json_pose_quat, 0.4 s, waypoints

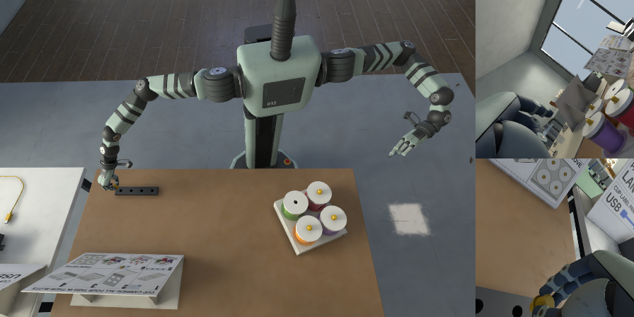R 193 -749 70, 1 0 -100, 73 -69 0, 8, tips 13 28 104, 18 49 105, 3 49 105, -11 43 102. L 356 375 257, 29 -55 -78, -37 69 -62, 61, tips 13 11 103, 13 -89 104, 6 -36 62, -8 -34 56. Base. Camera 734 -228 1106, -48 4 -87, 17 98 -5
{"right": {"position": [0.193, -0.749, 0.070], "rotation": [0.001, -0.918, -0.396, -0.004], "gripper": 0.008, "thumb": [0.013, 0.028, 0.104], "index": [0.018, 0.049, 0.105], "middle": [0.003, 0.049, 0.105], "ring": [-0.011, 0.043, 0.102]}, "left": {"position": [0.356, 0.375, 0.257], "rotation": [0.078, -0.228, 0.916, -0.322], "gripper": 0.061, "thumb": [0.013, 0.011, 0.103], "index": [0.013, -0.089, 0.104], "middle": [0.006, -0.036, 0.062], "ring": [-0.008, -0.034, 0.056]}, "base": [0.000, 0.000, 0.000]}

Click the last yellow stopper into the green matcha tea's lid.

{"right": {"position": [0.196, -0.739, 0.116], "rotation": [0.002, -0.917, -0.400, -0.005], "gripper": 0.000, "thumb": [0.014, 0.042, 0.099], "index": [0.017, 0.039, 0.101], "middle": [0.003, 0.044, 0.103]}, "left": {"position": [0.356, 0.374, 0.257], "rotation": [0.077, -0.228, 0.916, -0.322], "gripper": 0.060, "thumb": [0.014, 0.010, 0.103]}}
